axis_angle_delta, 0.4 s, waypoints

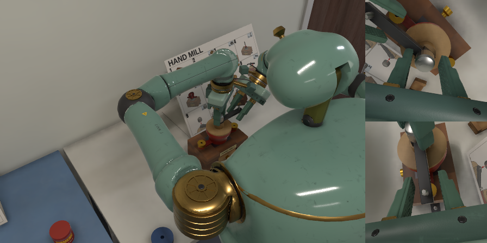R 462 -104 947, -13 71 -70, 98 18 0, 36. L 448 -34 972, 0 0 -100, -63 77 0, 39. Base. Camera -238 424 1731, 66 -31 -69, -45 -89 -2

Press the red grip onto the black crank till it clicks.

right position: -0.1 0.0 2.2; rotation: 0.03 0.08 -1.00 0.5
left position: 0.1 0.3 2.2; rotation: -0.04 0.01 1.00 0.1
base: 0.0 0.0 0.0
